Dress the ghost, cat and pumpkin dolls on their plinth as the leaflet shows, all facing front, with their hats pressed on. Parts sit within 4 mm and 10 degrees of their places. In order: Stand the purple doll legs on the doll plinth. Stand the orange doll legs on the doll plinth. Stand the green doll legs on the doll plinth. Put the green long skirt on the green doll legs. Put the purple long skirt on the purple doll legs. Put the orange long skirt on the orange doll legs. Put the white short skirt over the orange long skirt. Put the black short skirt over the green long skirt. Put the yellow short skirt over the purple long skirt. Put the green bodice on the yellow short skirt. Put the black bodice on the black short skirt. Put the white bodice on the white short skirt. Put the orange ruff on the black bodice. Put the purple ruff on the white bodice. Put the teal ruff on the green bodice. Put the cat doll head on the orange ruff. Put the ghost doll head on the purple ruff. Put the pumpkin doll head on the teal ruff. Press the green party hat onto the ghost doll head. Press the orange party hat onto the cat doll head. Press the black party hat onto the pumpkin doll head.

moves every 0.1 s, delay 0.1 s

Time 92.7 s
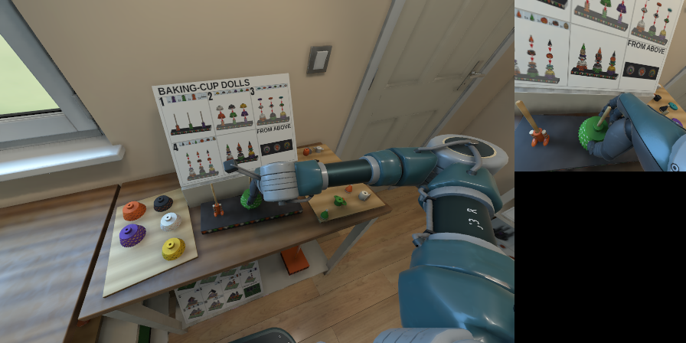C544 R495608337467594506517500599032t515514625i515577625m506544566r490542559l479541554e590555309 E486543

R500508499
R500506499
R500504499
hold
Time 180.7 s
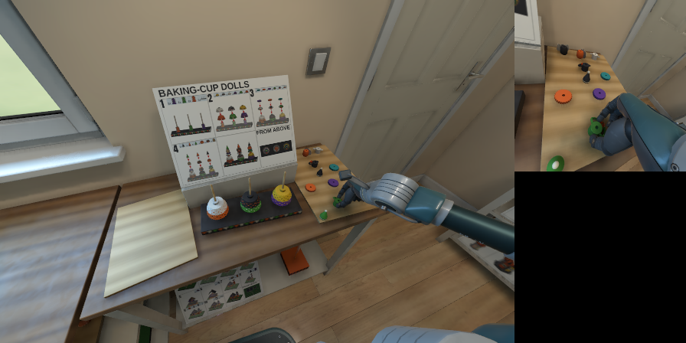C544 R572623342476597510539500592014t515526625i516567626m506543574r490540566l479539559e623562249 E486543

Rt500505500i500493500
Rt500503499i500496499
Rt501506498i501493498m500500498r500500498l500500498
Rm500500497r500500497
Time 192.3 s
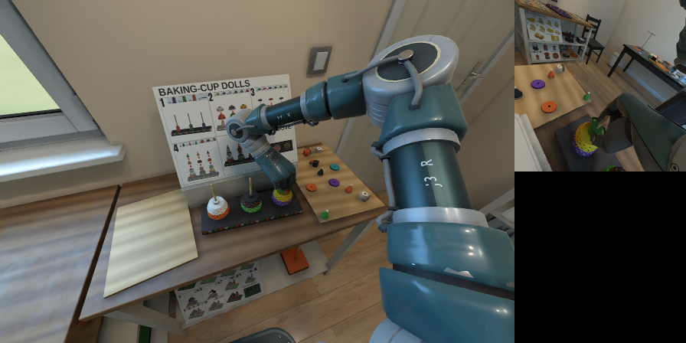C544 R521602342519598511572494431010t515528625i515563626m507544567r490542559l479541554e554522316 E486543

Rt500502500i500498500
Rt500499500i500501500
Rt500499500
Rt500498500i500502500
Rt500498500i500502500
Rt500495499i499507499m500500501r500500501l500500501
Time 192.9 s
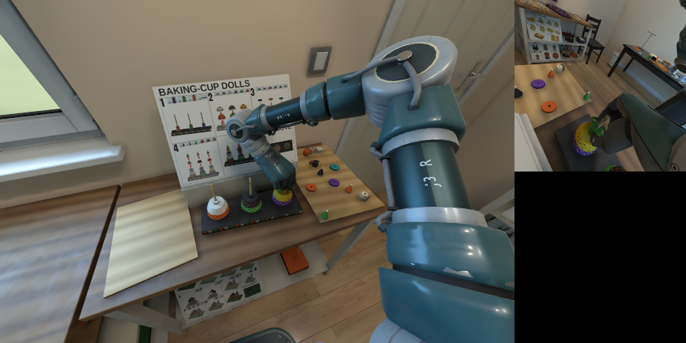C544 R521602343519598511572494431013t515527625i515565626m507544567r490542559l479541554e553522316 E486543

Rt500494499i499510499m500499503r500500502l500499502
Rt500496500i499510499m500500505r500500503l501498503
Ri500507500m500500505r500501503l501498503
Ri501500500m500500504r500500502
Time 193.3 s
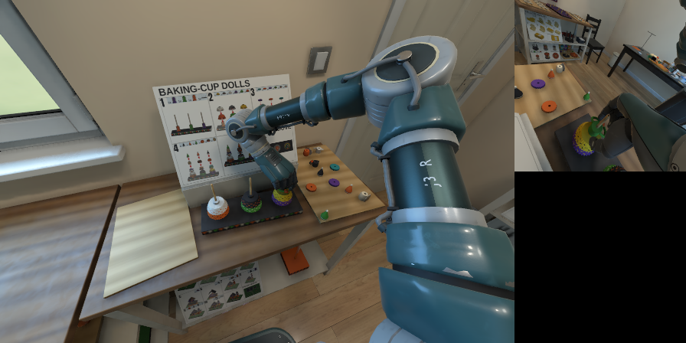C544 R521602342519598511572494431023t515521624i515574625m507543570r490541561l479539556e553522316 E486543

Rt500501500i500497501r500500502l500500502
Ri500497500
Ri500498500r500500502
Rl500501501
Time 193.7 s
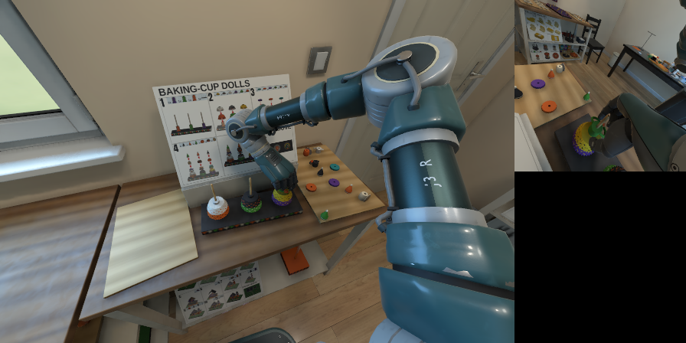C544 R521602343519598511572494431022t515521625i515573625m507543574r490542565l479539559e553522316 E486543

Rr500499501
hold
Rr500499501
R500496498
R500492498
R499485499
R499480499
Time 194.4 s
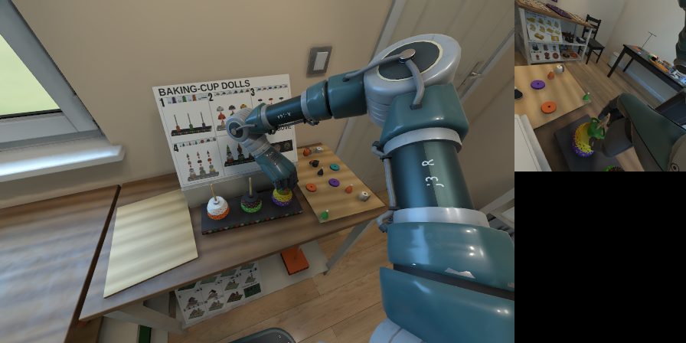C544 R521600342519598511572494431021t515521625i515572625m507543574r490540566l478539560e554522316 E486543

R499474499
R500471499
R500472499
R500477498
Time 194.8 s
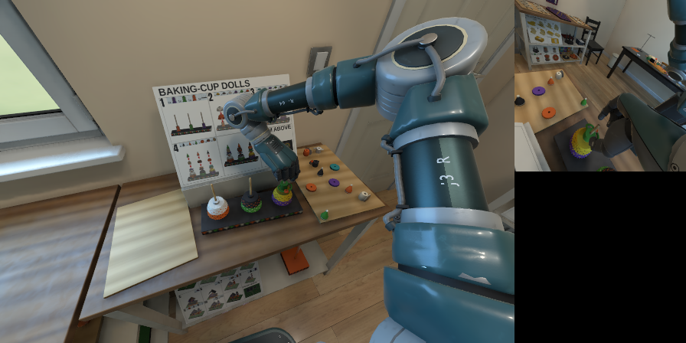C544 R521590342519598511572494431021t515521625i515572625m507543574r490540566l478539560e555517313 E486543

R500483498
R499489499
R499495499
hold
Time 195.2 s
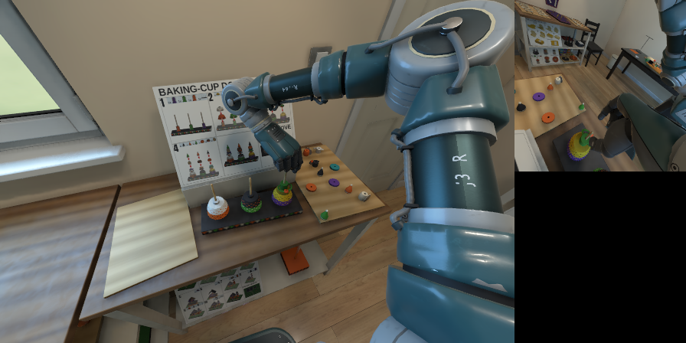C544 R521583342519598511572494431021t515521625i515572625m507543574r490540566l478539560e556514312 E486543

hold
B502497500
B506487501
B511474502
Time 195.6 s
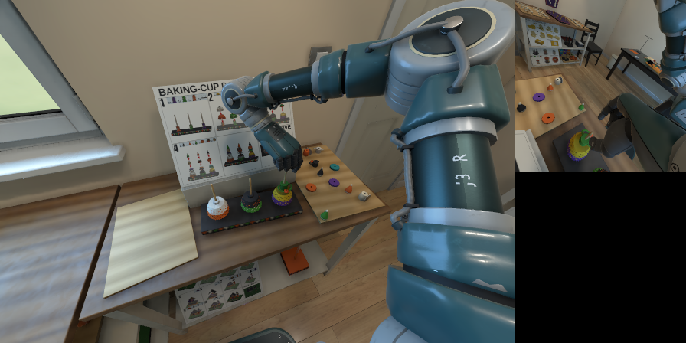C544 R521582342519598511572494431021t515521625i515572625m507543574r490540566l478539560e556514312 E486543

B515465503
B515465503
R500499499 B512474502
B505488501
